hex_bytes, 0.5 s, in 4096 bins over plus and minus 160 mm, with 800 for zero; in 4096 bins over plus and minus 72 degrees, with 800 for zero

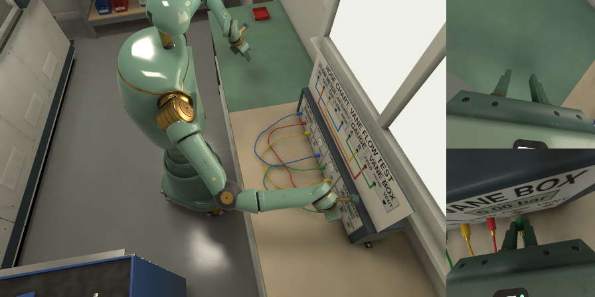R 346 936 306, 47 88 7, 14 0 -99, 14. L 55 843 1104, 36 91 23, 55 0 -84, 38. Base. Camera 1813, -6 84 54, 100 8 0

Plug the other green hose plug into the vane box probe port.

8A7809859800800800FFF800800800800800800A6E7FE8007FF
